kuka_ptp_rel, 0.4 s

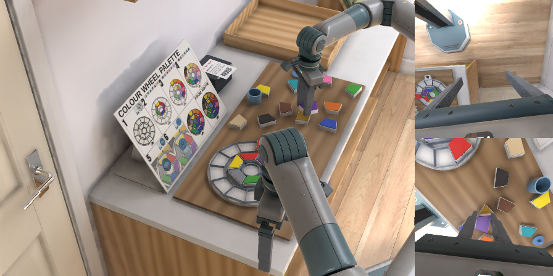R joints 75 55 -79 119 -99 93 23, 521 -289 79, 0 0 -100, 64 -77 0, 41. L joints 117 78 -85 122 -68 113 -132, 404 446 333, 0 0 -100, 0 100 0, 128. Torso joints 658. Base. Camera 236 1160 1302, 29 -67 -68, -93 -38 -3

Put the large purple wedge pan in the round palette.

R: PTP_REL {A1 -1.14, A2 -11.06, A3 1.62, A4 -0.60, A5 -1.42, A6 3.71, A7 48.02}
R: GRIP(31.5)
